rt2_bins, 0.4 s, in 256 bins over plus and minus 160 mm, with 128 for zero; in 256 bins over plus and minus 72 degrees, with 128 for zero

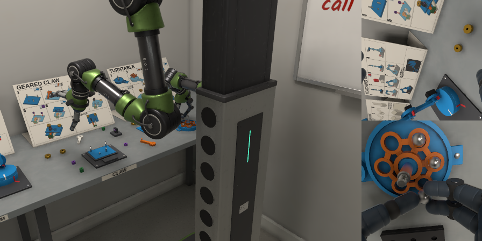R 437 -252 48, 0 0 -100, 5 100 0, 5, tips 0 -11 129, 12 10 130, -12 11 131. L 464 341 232, 80 21 -56, -54 -14 -83, 126, tips 0 75 145, 12 -74 147, -12 -74 147. Base. Camera -733 751 692, 70 -59 -39, -65 -76 -1

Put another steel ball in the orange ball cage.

0 129 128 119 128 128 128 255 128 128 128 128 128 128 128 128 128 128 128 128 128 128 128 0 128 128 128 128 128 128 128 128 128 128 128 128
